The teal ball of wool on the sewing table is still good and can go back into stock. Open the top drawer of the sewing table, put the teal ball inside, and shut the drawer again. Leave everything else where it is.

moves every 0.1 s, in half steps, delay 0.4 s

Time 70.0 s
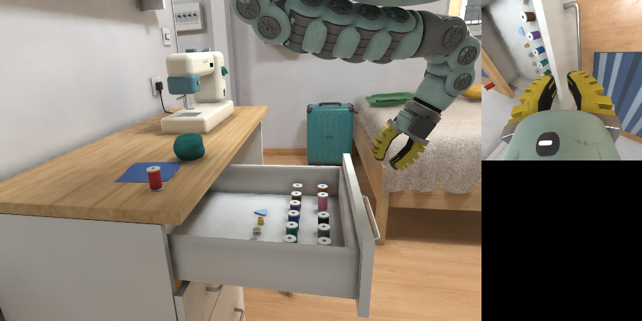C519 R576555406452587511585549480020e564494392

Re503484503
hold
hold
R502496500500500498500
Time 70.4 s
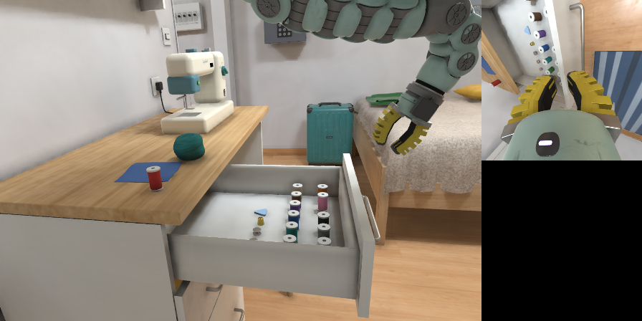C519 R576547406452587511585549480020e564486393

hold
R499500502500500500540
R492502510502496500540
R482502519503492497540
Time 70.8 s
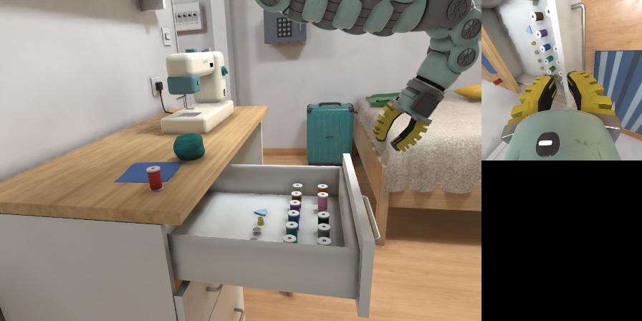C519 R575547406452587511585549480020e563486393

R473502525505488497540
R470502530505488497540
R467502533507486496540
R460502532507486496540
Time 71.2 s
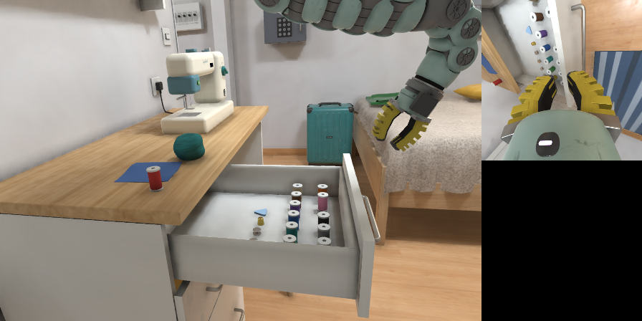C519 R575547407453588511586548482020e562487392

R456502531507484496539
R452500534509484496500
R449498535509482496500
R445498536509482496500
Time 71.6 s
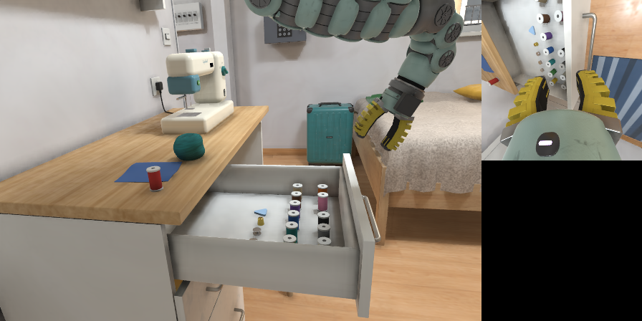C519 R569547413454588510588546490048e559489389

R443498538511482493500
R439498537511482493500
R435496536509480496500
R434496532509478496500
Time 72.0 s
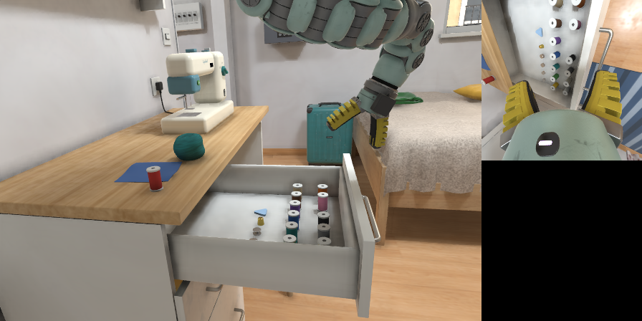C519 R558547420457590509590543505084e553492387

R431496529511478495500
R426492526511480493500
R423492530511480493500
R421494533511478495500
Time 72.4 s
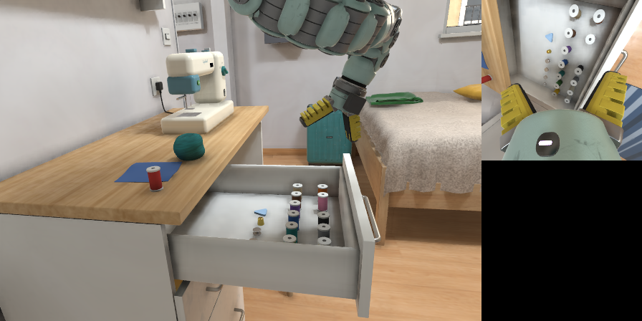C519 R545547428459591510590538520087e547493387

R423494532511478495500
R424492528511478493500
R422494525511478493500
R419494523511478495500
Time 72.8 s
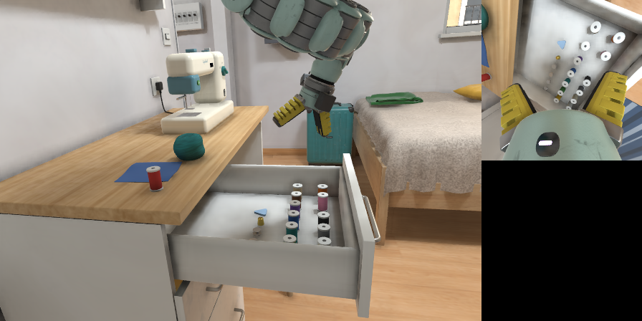C519 R530545434463592510588532536087e542495389

R421494521511478495500
R426494515511480493500
R427494513509480494500
R430494510509480496500
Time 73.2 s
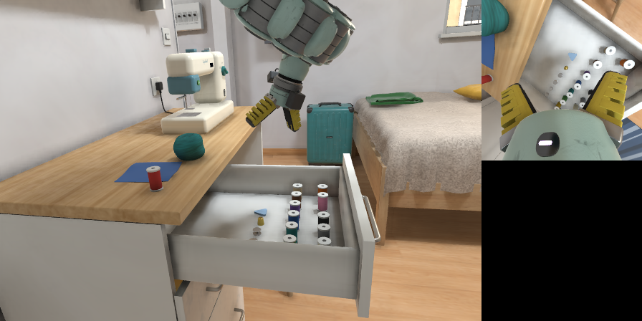C519 R514544440465593511582524552087e536496394

R432492510509480496500
R434494507509480494500
R436494509509482494500
R438494508509482496500
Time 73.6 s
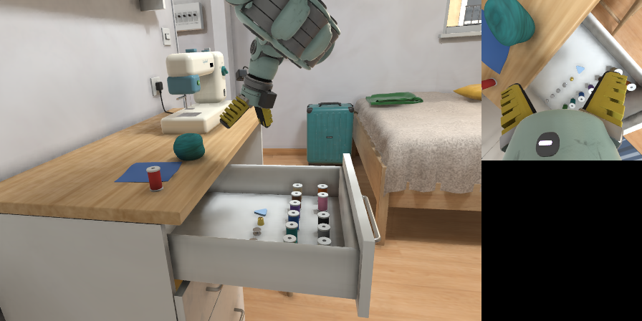C519 R500543443467594513575517564087e531497398

R444496507507484496500
R449500504507486496500
R453502503507486496500
R455500500507486496500
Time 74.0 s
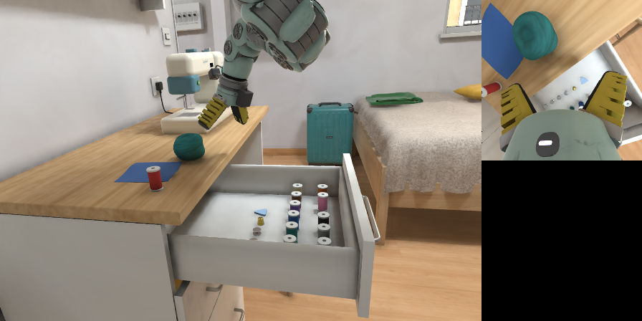C519 R486542445469594514566510574087e526498404

R459498501505488497500
R467498501505490497500
R480498501
hold
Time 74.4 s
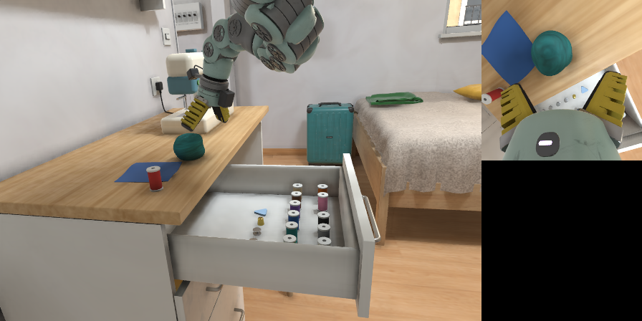C519 R474542446471594516557503582087e519499411

hold
hold
R499506502
R495512503
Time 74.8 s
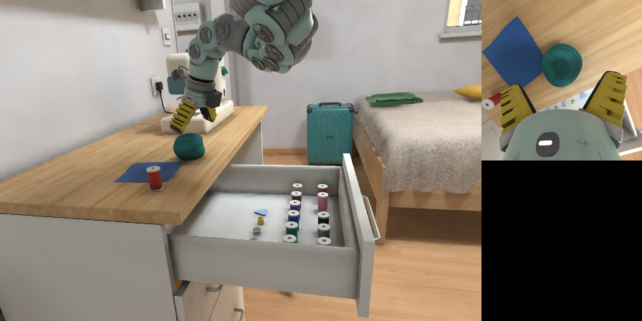C519 R468541446471594517552500585087e516499413

R493518504
R493520504
R493522504
R493524506
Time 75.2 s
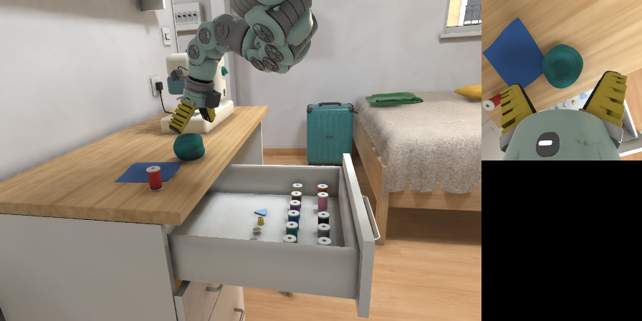C519 R468543446471594517552500585087e516499413

R493526506
R493528506500500502500
R491526504
R493526504
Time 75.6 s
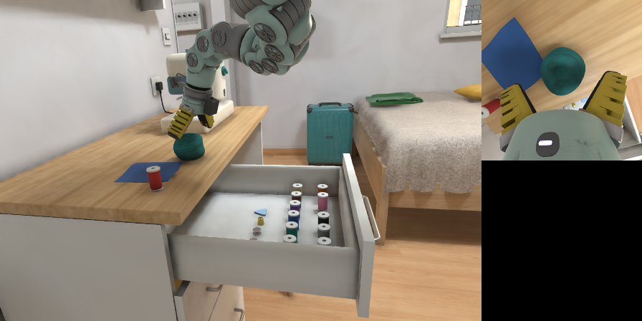C519 R466547447471594517552500585087e514501414

R491524504
R491522504
R492518502
R496516501
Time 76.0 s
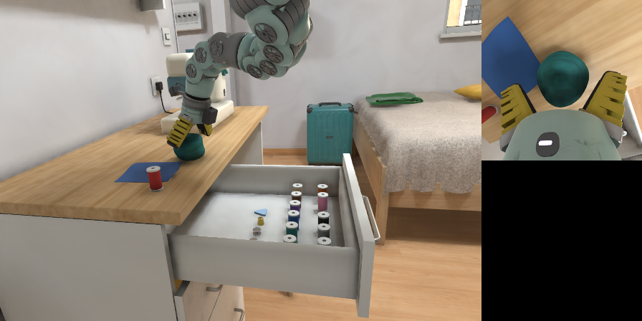C519 R465552448471594517552500585087e513502414

R500510500
hold
hold
hold
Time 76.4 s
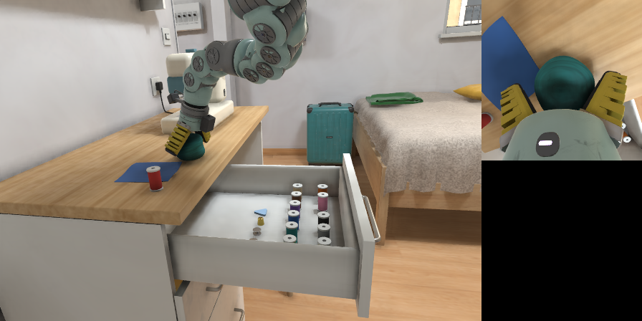C519 R463557449471594517552500585087e511505415

R498500500500498500463
hold
hold
hold
hold
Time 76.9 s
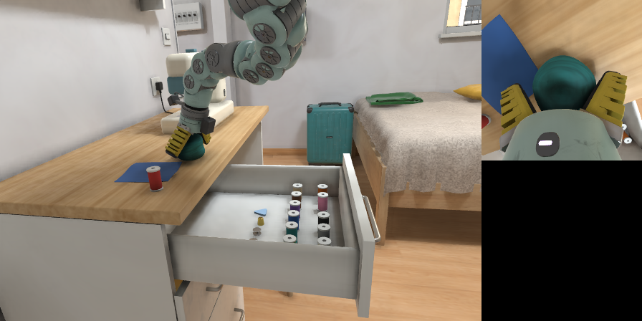C519 R463558449471594517552500586087e511505415

hold
hold
hold
hold
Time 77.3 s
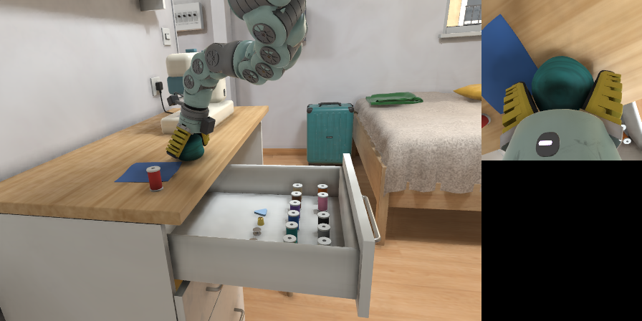C519 R463558449471594517551500586075e511505415

hold
hold
hold
hold
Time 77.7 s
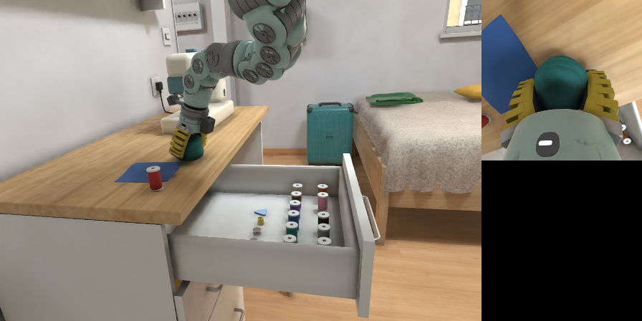C519 R463558449470594517551500586056e511505415

R500502500500500500493
R500502500500500500504
hold
hold
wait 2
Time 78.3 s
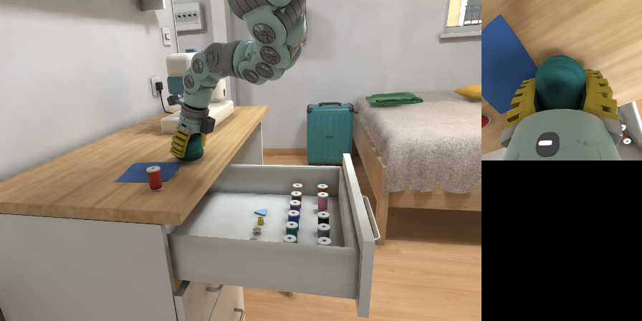C519 R463558449471594517551500586054e511505415

R502492500500500500490
R504482499
R506476499500498500500
R510476498500496500500
R513478495e519484502
R517478494500496500500
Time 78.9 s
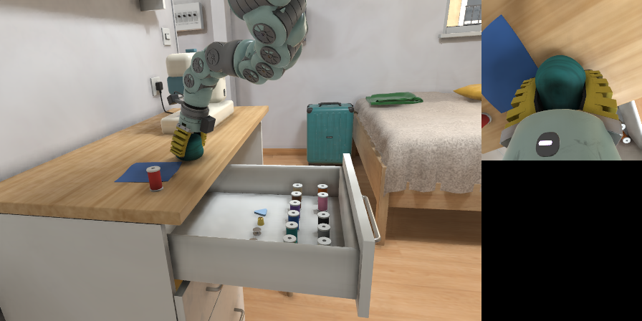C519 R463556449470594517551500586054e511504415

R520478491500496500500
R524478488500496500500
R525480486500496500500
R529484485498496500500
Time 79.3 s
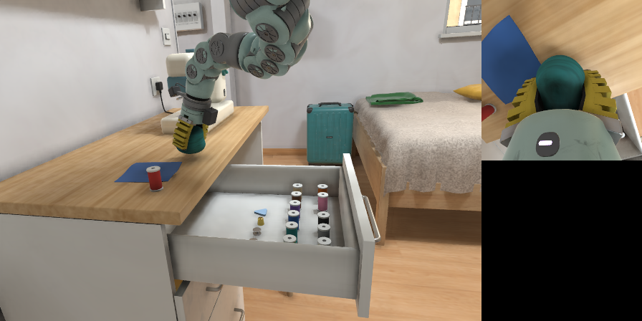C519 R466551448470594517549500587050e515501415

R535488484498496500500
R537490483500494500500
R539492481500494500500
R541492480500496500500
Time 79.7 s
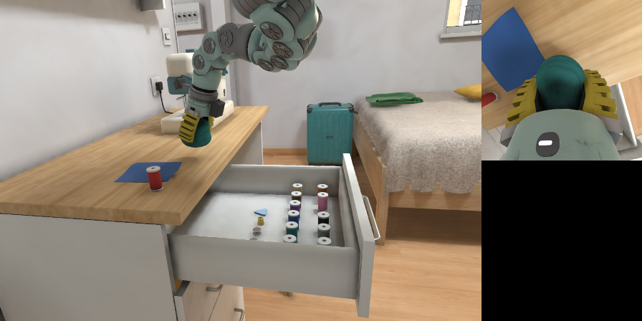C519 R471546445469594516547500588050e520498412

R544494475500496500500
R543498473500494500500e522492456
R545502471498494499500e513502450
R542506470498494500500e505508443
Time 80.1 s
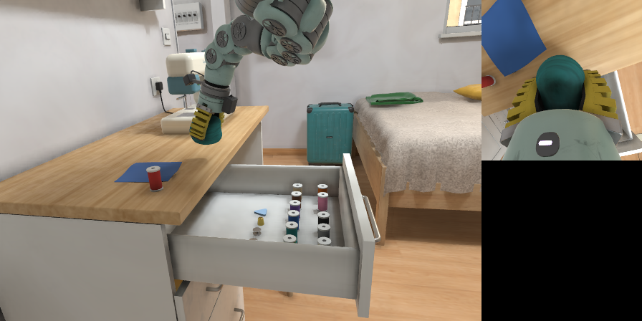C519 R479544441469594515544500590050e526495406

R542508468500494500500e503506444
R540510470500494500500e505500450
R539514472e502500454
R537518473500496500500e495504454
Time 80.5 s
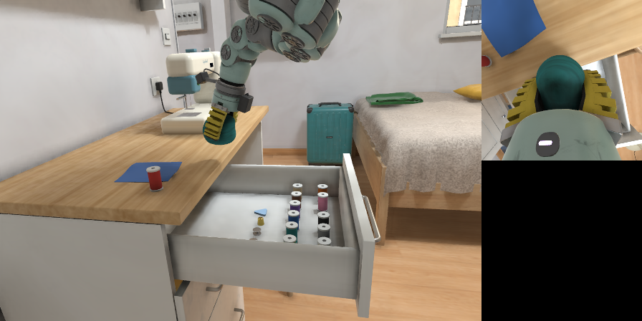C519 R488544436468594514540500592050e530495396

R532522472500494500500e488512460
R527524473500494498500e485512462
R523528474500494498500
R519532475500494500500
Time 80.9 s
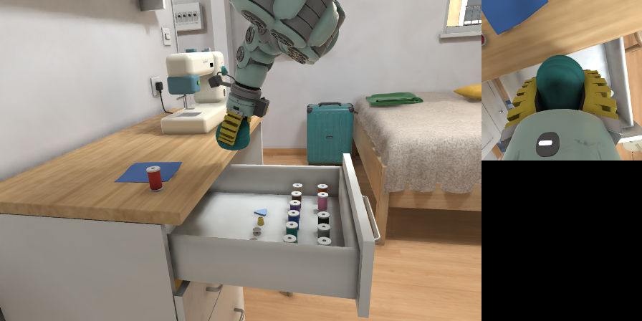C519 R495547430468594513537500593050e530495388

R515538476500496500500
R508540480500496500500
R500540482500496500500
R498542484501496498500
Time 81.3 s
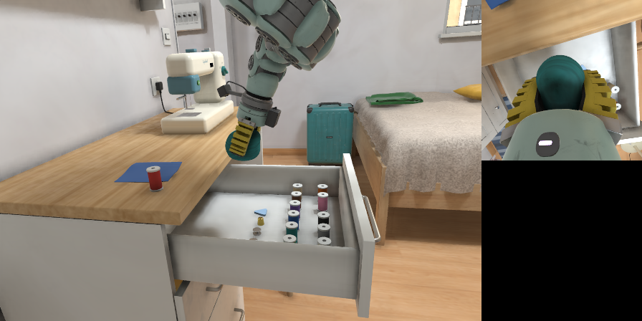C519 R501552425467594511533500594050e528497380

R497542486501496498500
R495544487500496500500
R491544490500496500500
R488546493500496500500
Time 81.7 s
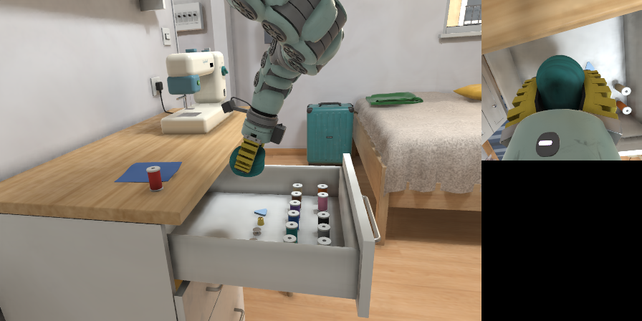C519 R502560421467594510530500595050e529499377

R486546493500496500500
R485544495502496500500
R485542497501496498500
R484540500
